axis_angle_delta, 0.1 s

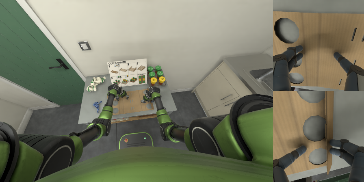R 477 -179 793, 1 -19 -98, 5 -98 19, 55, tips 0 -38 131, 12 34 131, -12 34 131. L 539 100 804, 1 10 -100, -1 -100 -10, 83, tips 0 50 146, 12 -50 147, -12 -50 147. Base. Head -6 60. Camera 95 -9 1717, 50 -5 -86, -10 -99 0

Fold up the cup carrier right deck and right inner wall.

right position: -0.1 1.5 -0.9; rotation: 1.00 0.09 0.00 9.6; gripper: 5.5; thumb: 0.0 -0.7 0.1; index: 0.0 -0.6 -0.2; middle: 0.0 -0.5 -0.2
left position: -0.4 0.2 -1.2; rotation: 0.98 0.21 0.00 2.5; gripper: 8.3; thumb: 0.0 0.0 0.1; index: 0.0 0.0 0.0; middle: 0.0 0.0 0.0
base: 0.0 0.0 0.0
head: -0.1 -0.1
